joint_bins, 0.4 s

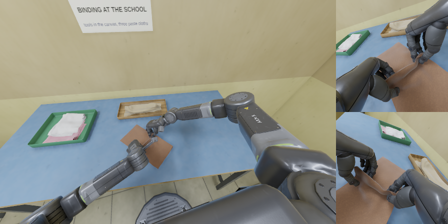R joints 74 29 -110 81 101 -20 -8, 476 -31 41, -16 20 -97, 63 78 5, 1, tips 13 38 124, 21 52 126, 5 56 125, -12 52 120, -28 49 109. L joints 29 22 -70 106 -7 -88 103, 412 41 25, 17 -21 -96, -88 -48 -5, 30, tips 15 -24 124, 21 -69 125, 4 -69 126, -12 -70 122, -28 -72 109. Torso joints 381. Base. Camera 70 -22 673, 66 -19 -72, -27 -96 0

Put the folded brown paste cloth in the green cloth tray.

128 128 128 128 128 128 128 0 128 128 128 128 128 128 128 128 128 128 128 128 128 128 128 128 128 128 128 128 128 128 51 128 124 128 128 133 128 128 134 128 128 132 128 128 132 128 128 128 128 128
